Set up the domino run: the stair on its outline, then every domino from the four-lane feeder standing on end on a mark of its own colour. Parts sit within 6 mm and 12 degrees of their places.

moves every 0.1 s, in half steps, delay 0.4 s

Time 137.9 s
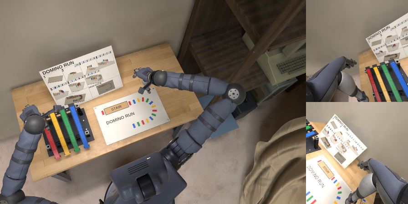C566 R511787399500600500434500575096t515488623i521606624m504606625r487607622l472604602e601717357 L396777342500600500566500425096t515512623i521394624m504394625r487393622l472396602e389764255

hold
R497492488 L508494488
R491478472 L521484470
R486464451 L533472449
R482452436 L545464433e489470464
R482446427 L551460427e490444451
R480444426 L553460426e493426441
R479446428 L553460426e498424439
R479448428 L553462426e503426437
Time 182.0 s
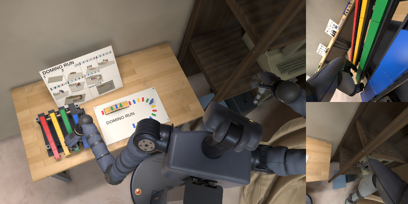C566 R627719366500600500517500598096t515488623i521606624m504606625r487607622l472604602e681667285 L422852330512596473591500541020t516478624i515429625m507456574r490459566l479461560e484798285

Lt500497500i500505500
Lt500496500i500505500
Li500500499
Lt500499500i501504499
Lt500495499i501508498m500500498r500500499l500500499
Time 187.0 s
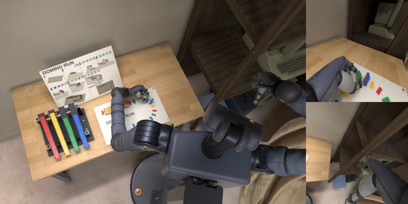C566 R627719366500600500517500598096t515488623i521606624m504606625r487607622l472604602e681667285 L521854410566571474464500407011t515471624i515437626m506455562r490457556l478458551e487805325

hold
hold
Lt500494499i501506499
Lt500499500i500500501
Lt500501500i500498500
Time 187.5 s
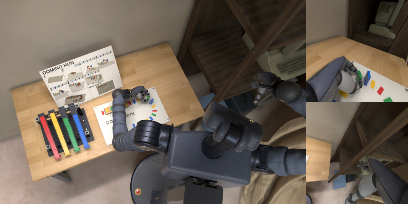C566 R627719366500600500517500598096t515488623i521606624m504606625r487607622l472604602e681667285 L522858411566571476465501406011t516471624i515437626m506455562r490457556l478458551e489806325

Lt500503500i500497500
Lt500504500i500497499
Lt500508500i500492499m500500502r500501502l500501501
Lt500505500m500503504r500504504l501503503
Lm500502508r500501505l500501504
Lm500502508r500501503l500501503
Lm500500506r500499505l500499504
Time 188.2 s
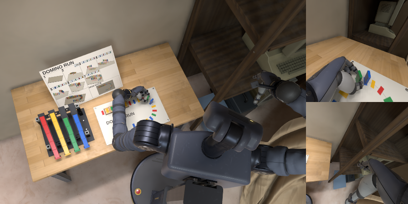C566 R627719366500600500517500598096t515488623i521606624m504606625r487607622l472604602e681667285 L522858411566571475465500407017t515475624i515433626m506455562r490457556l478458551e489806325

L496496500m500499504
L490490502
L480480506r500500502l500500501
L466468506m500500501
L452462495497494501500r500501501l500501501
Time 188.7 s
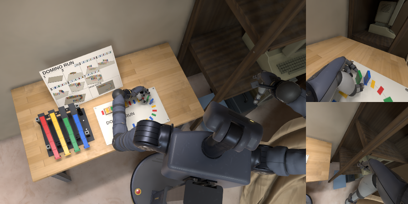C566 R627719366500600500517500598096t515488623i521606624m504606625r487607622l472604602e681667285 L522858410566571475465500407023t515480624i515426625m506457572r490459563l478460556e488806325

L437460474493486505500r500501501
L426460451488476512500
L416464429481464516500l501500501e466482399
L414468415478456518500e475478386
L414474410477452520500e484472386
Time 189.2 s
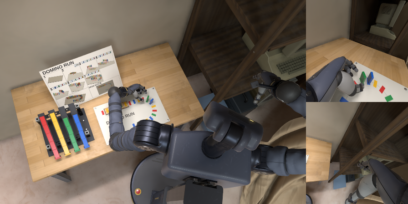C566 R627719366500600500517500598096t515488623i521606624m504606625r487607622l472604602e681667285 L513851410566571477468499405023t515480624i515426625m506457574r490459565l478460558e482803321

L416478411476450522500e494468393
L416482411475448524500l500501500e503468402
L414486410474448523500e511470412
L414486410474448521500
L414488410474450523500
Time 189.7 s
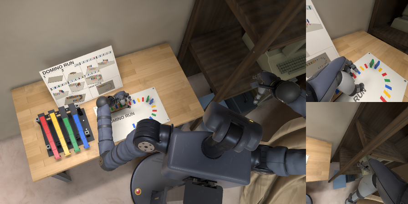C566 R627719366500600500517500598096t515488623i521606624m504606625r487607622l472604602e681667285 L490842390560579487507479402023t515480624i515426625m506457574r490460566l479460559e475796291

L412490411474450523500
L411490413474448523500
L410492415474448523500
L409494417474448523500
L406494418474448523500
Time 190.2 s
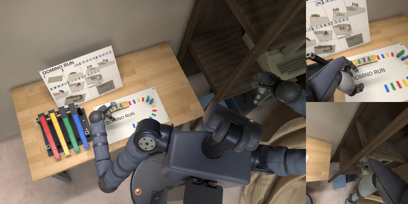C566 R627719366500600500517500598096t515488623i521606624m504606625r487607622l472604602e681667285 L466838366546589494556465425023t515480624i515426625m506457574r490460566l479461559e479789271

L406496419474448523500
L405500421474448523500
L403502425474448523500
L399506427474448523500
L397512433474450523500
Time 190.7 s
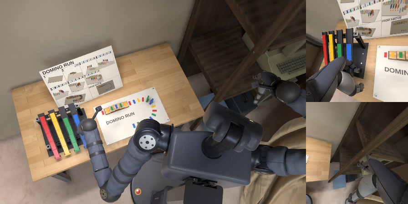C566 R628719366500600500517500598096t515488623i521606624m504606625r487607622l472604602e681667285 L441836343530595492590469470023t515480624i515426625m506457574r490460566l479461559e481785266

L397520437474454521500
L405532448478460518500
L423548466484468515500e466506548
L449556487489480508500
L475556501
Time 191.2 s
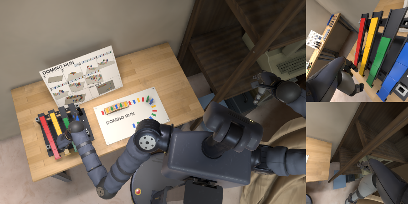C566 R628719366500600500517500598096t515488623i521606624m504606625r487607622l472604602e682667285 L413837324516597480597488521023t515480624i515426625m506457574r490460566l479461559e474786273

L490548506
L498532504
L501516503
hold
hold
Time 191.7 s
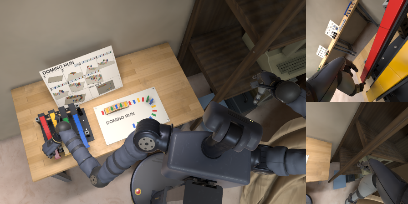C566 R627719366500600500517500598096t515488623i521606624m504606625r487607622l472604602e682667285 L397849318513596473591499541023t515480624i515426625m506457574r490460566l479461559e469788283

hold
hold
hold
L502500501
hold
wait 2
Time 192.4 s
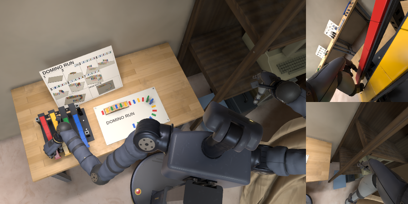C566 R627719366500600500517500598096t515488623i521606624m504606625r487607622l472604602e681667285 L397852319512596473591500540023t515480624i515426625m506457574r490460566l479461559e469789284

Lt500495500i500504500
hold
Li500504500
Lt500496500i500504500
Lt500496500i500504500
Li500504500
Lt500496500i500504500
Lt500496500i500504500
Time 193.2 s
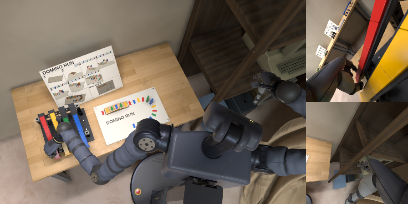C566 R627719366500600500517500598096t515488623i521606624m504606625r487607622l472604602e681667285 L397852319512596473591500540016t516474624i515431625m506457574r490460566l479461559e469789284

Lt499500500i500501500
Lt500497499i500504499m500500499
Lt500492497i501509497m500500497r500500497l500499498
Lt501489497i502511497l501500497
L501496498m500500497r500500497l501499497
L503490495t501489497i501510497m500500497r500500497l501499497
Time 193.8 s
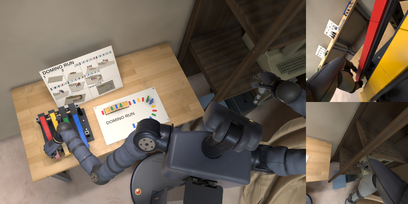C566 R627719366500600500517500598096t515488623i521606624m504606625r487607622l472604602e681667285 L397852319512596473591500540011t515471625i515434626m506457574r490460566l479461559e469789284

L507480490503504499500m500500497r500500497
L515468487509514495500m500500497r500500497l500500498
L532458493515522492500m500500497r500500497l500500498
L554456504519530489500
L576462523519534487500m500500497r500499497l500499498e540484439
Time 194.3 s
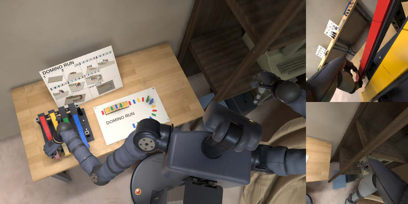C566 R627719366500600500517500598096t515488623i521606624m504606625r487607622l472604602e681667285 L398850318512596474592499539009t515470624i515435625m506457569r490460561l479460555e470788282

L594470545520534485500e539488452
L603482563520534485500
L603490572522536486500m500499498r499499499l500499499
L601496575523536484500
L600500579521534484500
